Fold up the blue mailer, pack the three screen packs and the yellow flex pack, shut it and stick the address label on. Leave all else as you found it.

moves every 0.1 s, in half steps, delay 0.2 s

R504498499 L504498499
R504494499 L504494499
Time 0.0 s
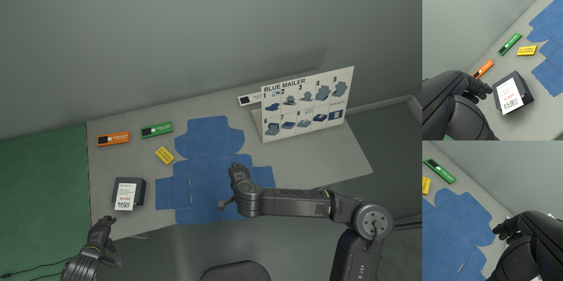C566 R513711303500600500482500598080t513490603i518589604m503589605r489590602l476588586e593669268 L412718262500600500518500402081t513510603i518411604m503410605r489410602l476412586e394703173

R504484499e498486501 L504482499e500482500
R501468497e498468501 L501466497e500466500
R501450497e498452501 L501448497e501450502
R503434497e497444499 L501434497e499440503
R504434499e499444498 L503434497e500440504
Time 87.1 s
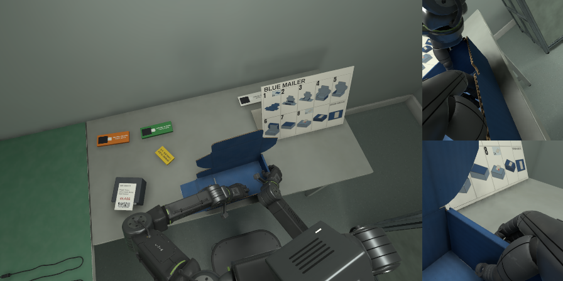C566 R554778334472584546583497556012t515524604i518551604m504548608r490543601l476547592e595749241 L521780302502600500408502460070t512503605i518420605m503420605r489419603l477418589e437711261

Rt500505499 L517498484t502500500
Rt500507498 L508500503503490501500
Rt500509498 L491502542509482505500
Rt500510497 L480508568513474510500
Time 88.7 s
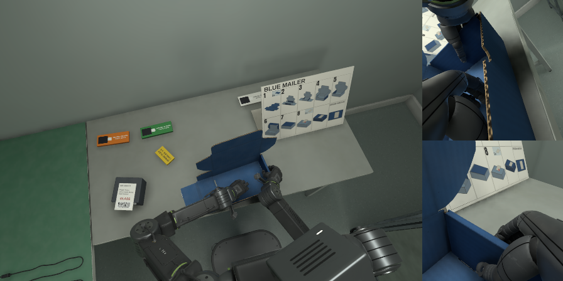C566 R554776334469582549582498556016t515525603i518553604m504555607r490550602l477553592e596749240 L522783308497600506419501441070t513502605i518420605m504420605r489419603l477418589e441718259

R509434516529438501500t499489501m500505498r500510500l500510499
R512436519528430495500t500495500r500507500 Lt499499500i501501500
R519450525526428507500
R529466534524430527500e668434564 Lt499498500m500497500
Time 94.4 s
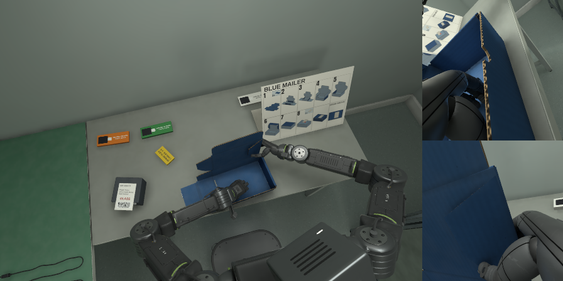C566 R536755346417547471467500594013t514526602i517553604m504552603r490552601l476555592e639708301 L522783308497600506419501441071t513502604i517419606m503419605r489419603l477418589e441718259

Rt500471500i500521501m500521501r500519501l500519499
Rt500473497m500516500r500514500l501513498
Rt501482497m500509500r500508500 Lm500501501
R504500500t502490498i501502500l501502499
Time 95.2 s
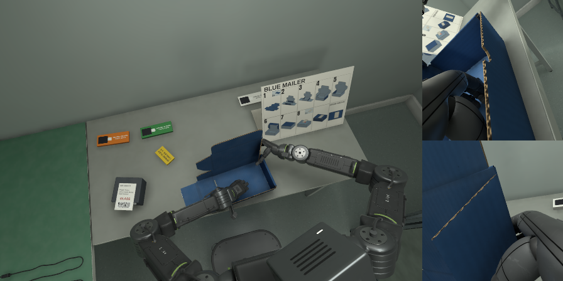C566 R542755346417547471467500594078t515487601i518578605m504578605r490578602l477577591e642708297 L522783308497600506419501441070t513502605i518420606m503419605r489419603l477418589e441718259

R632482490522484506500t499511502e554516414 L497498499
R606488453548468511500t499508501e536544397 L497484497500502500500t498491500
R587490420569456516500e520564384 L496478489497512497500m501502500
R576492405578450516500t500502500e507562389 L494478474496524495500t501501499m500501499
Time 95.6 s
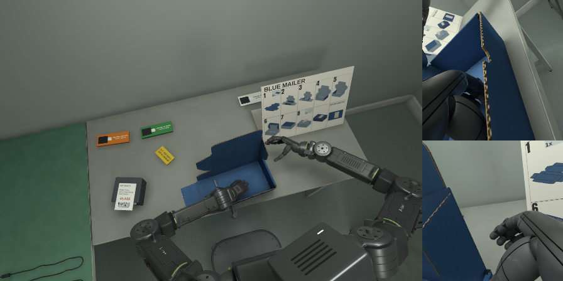C566 R562752347418548470463494593068t513497604i518578605m504578605r490578602l477578591e652710284 L522783308496600506419501441067t511499606i517420606m503419606r489419603l477418589e441718259

R546494415583450508500 L492486464493536494500t502507499m500500499
R508496434585454498500 L491490461491538493500t502508500
R478496455587458491500 L497494465491524495500t501506500m500499500
R464498463587460487500 L506498467494506496500
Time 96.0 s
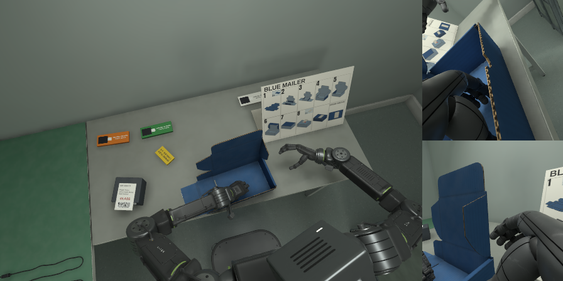C566 R572751334423556471442456569065t513500604i518578605m504578605r490578602l477578591e653718269 L521780305499600504412501452065t512498605i518420606m504420605r489419603l477418589e437712261

R460498464589462486500e490512502 L517500467497492499500
R461496462589462486500 L523500467499484498500
R462496464589462486500 L520498475500486500500t501500499
R459500462584464484500 L510498487501490497500
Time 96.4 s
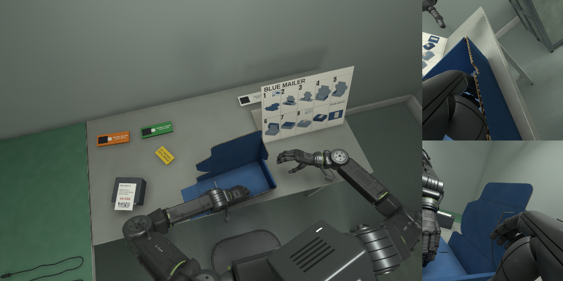C566 R566752327434574490426436520065t513500604i518578605m504578605r490578602l477578591e652720268 L523780299501600500411501455070t512502605i518420606m504420605r489419603l477418589e437713259

R433516451554476478500 L486496501507492491500
R404534437519492473500 L461492511516490481500
R392560440494502459500 L442486517522488474500
R400582454487504447500 L434484518525486471500
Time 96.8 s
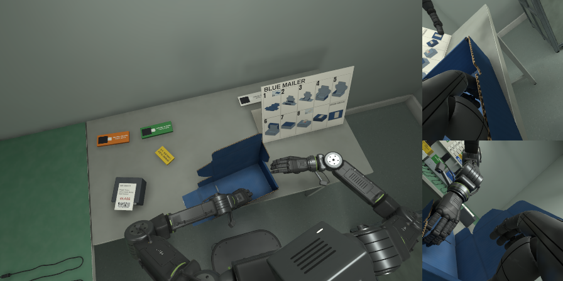C566 R559753322441581508419443486065t513500604i518578605m504578605r490578602l477578591e650722269 L523779298504600502413505451070t513502604i518420606m504420605r489419603l477418589e435714255

R424586477493504440500 L427484512524484473500
R448582493503502438500 L422486503521482477500
R462574502510500440500 L417484497518482480500
R470568506514498443500 L418482494516482481500
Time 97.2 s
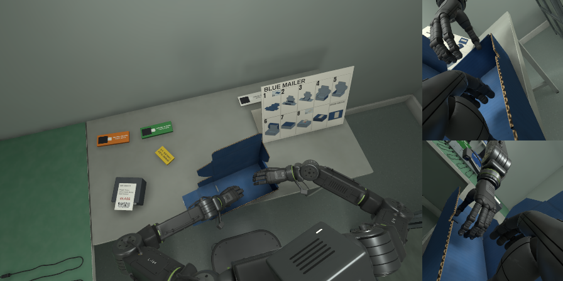C566 R544767315467594504406467489065t513500604i518578605m504578605r490578602l477578591e641726279 L513777301519597516420524446070t513502604i518420606m504420605r489419603l477418589e428711242

R478548504512498459500 L439486494512488487500
R488526503
R496508500503500490500 L487498499503498497500
R502502499
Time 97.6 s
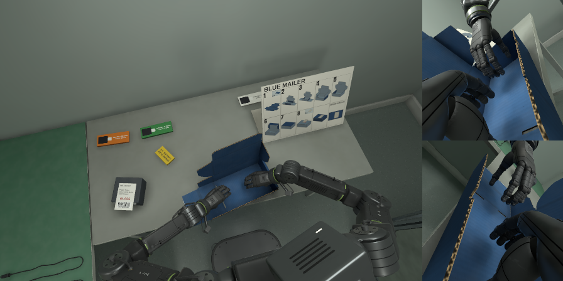C566 R540777316495599510401496487065t513500604i518578605m504578605r490578602l477578591e631730285 L501774301526593526428536441070t513502604i518420606m504420605r489419603l477418589e424707233

hold
hold
hold
hold
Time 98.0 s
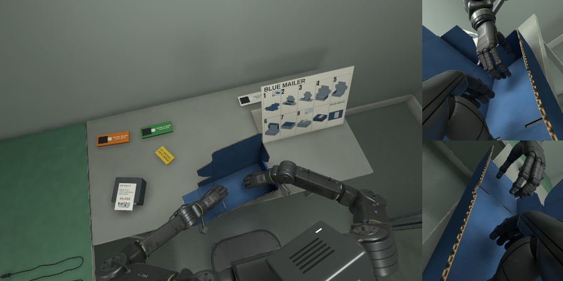C566 R540778316498599510401499487065t513500604i518578605m504578605r490578602l477578591e631730285 L500774301527593526428537441070t513502604i518420606m504420605r489419603l477418589e423706233

hold
R504500499
hold
hold
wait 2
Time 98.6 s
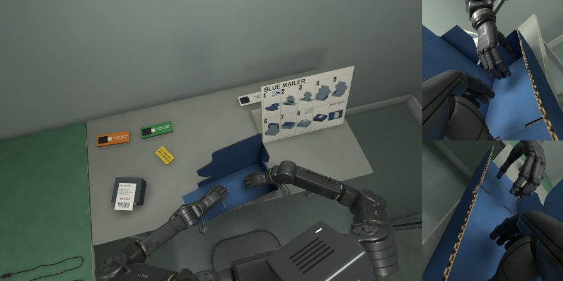C566 R541778316498599510401499487065t513500604i518578605m504578605r490578602l477578591e631730285 L500774301527593526428537441070t513502604i518420606m504420605r489419603l477418589e423706233

R499498496 L501498497
R498498494 L498498494 B501498501
R494498491 L497500493 B502496502
R494500491 L494500491 B503494502
R493500488 L492500490 B503493502
R491500484500502500500 L488498487500502500500 B504492503
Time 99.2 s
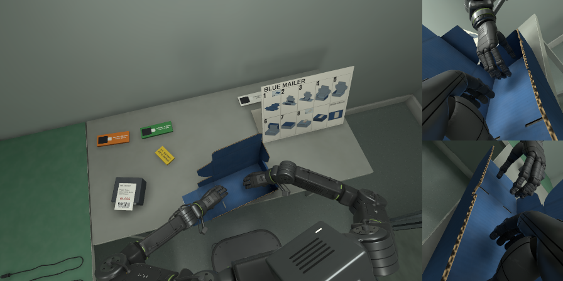C566 R540778316498599510401499487065t513500604i518578605m504578605r490578602l477578591e631730286 L500774301527593526428538441070t513502604i518420606m504420605r489419603l477418589e424706233

R488500481 L487498484 B505490504
R486500480500502500500 L484498483 B505489505
R486500480500502500500 L484500483500502500500 B505488505
R482498477 L482500481500504500500 B506487505
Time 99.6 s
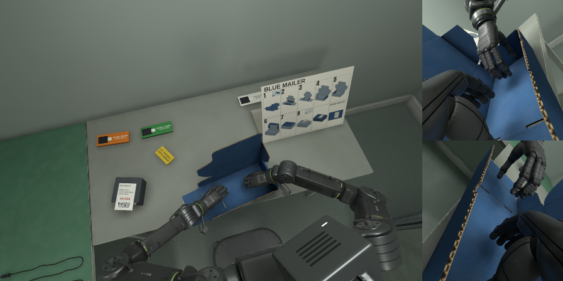C566 R541778317498599510401499487065t513500604i518578605m504578605r490578602l477578591e633732289 L501774301527593527429538441070t513502604i518420606m504420605r489419603l477418589e426703233

R481498475500504500500 L481500480 B507486506
R479498474 L478500478 B507486506
R479500474501504502500 L478500477500502500500 B507485506
R478498472 L477498475500504500500 B507485506
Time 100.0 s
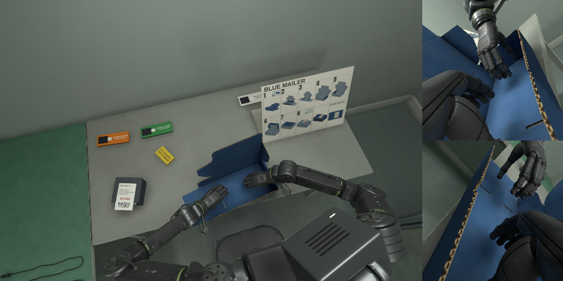C566 R541778317498599510401499487065t513500604i518578605m504578605r490578602l477578591e635734293 L501774302527593527429538441070t513502604i518420606m504420605r489419603l477418589e429699234

R480498471500504500500 L478498477 B507485506
R480498471 L478498477498504501500 B507485506
R478500472 L478500477 B507486506
R481500473500502500500 L480500478500504500500 B506486505
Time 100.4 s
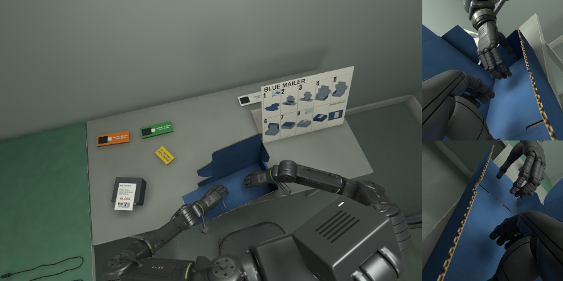C566 R541778317498599510401499487065t513500604i518578605m504578605r490578602l477578591e636736298 L501774301527592527429538441070t513502604i518420606m504420605r489419603l477418589e433695235

R481500475 L480500478 B506487505
R483498474501504502500 L481500480 B506488505
R485498478 L484500481500502500500 B505489505
R484498481 L483500483 B505489504
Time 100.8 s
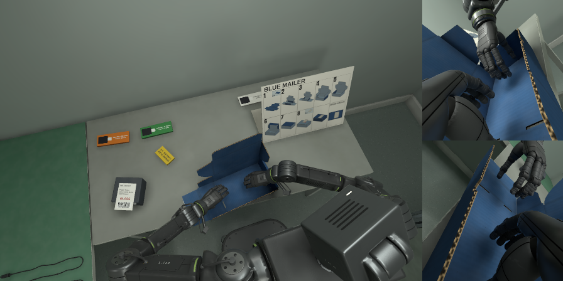C566 R541778317498599510401499486065t513500604i518578605m504578605r490578602l477578591e637738301 L501774301527592527429538441070t513502604i518420606m504420605r489419603l477418589e437692236

R486498482500502500500 L485498484500502500500 B504491504
R490500485 L488500487 B504492503
R490500487 L492500490500502500500 B503494502
R494498490 L494500491 B502496502
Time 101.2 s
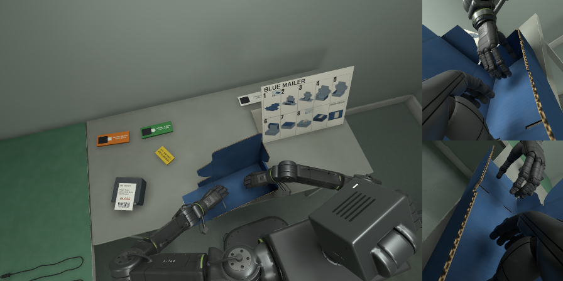C566 R541778317497599510401499486065t513500604i518578605m504578605r490578602l477578591e637739303 L501774301527592527429538441070t513502604i518420606m504420605r489419603l477418589e440689236

R497498493 B501497501
R498498494 L498498494
hold
hold
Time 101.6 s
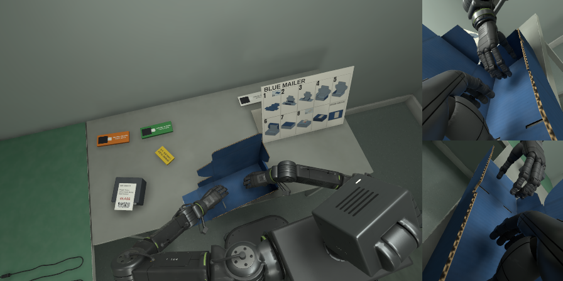C566 R541778317497599510401499486065t513500604i518578605m504578605r490578602l477578591e637740304 L501774301527592527429538441070t513502604i518420606m504420605r489419603l477418589e441689237

hold
R500508494500506500500 L473500470508484493500t500493501i500504500m500505500r500504500l500501501
R498518490500510500500 L442500441516466485500t500487501i500509500m500511500r500510500l500506503
R497532488 L420502413523452478500t500487500i500511500m500512500r500511500l500509503
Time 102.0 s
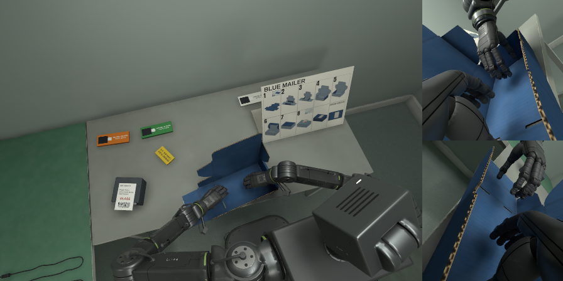C566 R541778317497599510401499487065t513500604i518578605m504578605r490578602l477578591e637740304 L500774301527592527429538441070t513502604i518420606m504420605r489419603l477418589e441689235

R499540492 L416500402529446475500t500490500i500510500m500512500r500511500l500511502
R500532496 L428502400532442477500t500491500i500510500m500512500r500511500l500511501
L449502400530440479500t500490500i500511500m500512500r500512500l500511500
R503512501 L493504397525438486500t500491500i500512500m500512500r500513500l500511500
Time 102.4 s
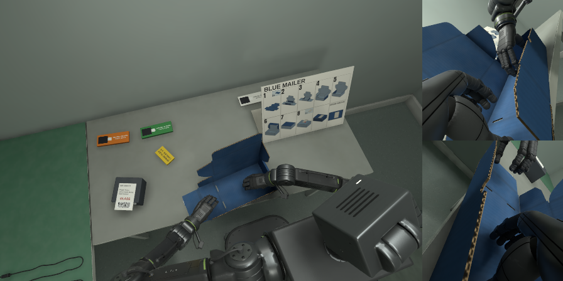C566 R540783315498599510400499491065t513500604i518578605m504578605r490578602l477578591e637742301 L489774288530584545451554431043t513488605i517432606m504433605r489432603l477429592e442686222

Ri500501500 L536504402517436493500t500490500i500513500m500512500r500513499l500511500
L569506440503446501500t500489500i500508500m500505500r500506499l500511500e512554504
Rt500502501 L583508486493464503500t500493500i500507500m500506500r500506500l500505500
L566506532489488504500t500495500m500503500r500503500l500505500
